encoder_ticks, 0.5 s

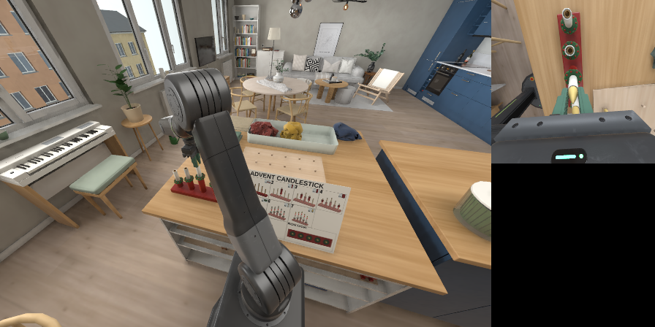R joints -53 40 72 0 68 143, 446 408 239, 0 0 -100, 100 0 0, 18. Torso joints 544. Base. Head 15 40. Camera -86 24 755, 74 19 -65, 25 -97 0
1443,2507,2863,2048,2820,3680,18,544,0,0,2048,2215,2504

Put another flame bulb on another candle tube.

1441,2508,2863,2047,2820,3946,34,544,0,0,2048,2213,2504
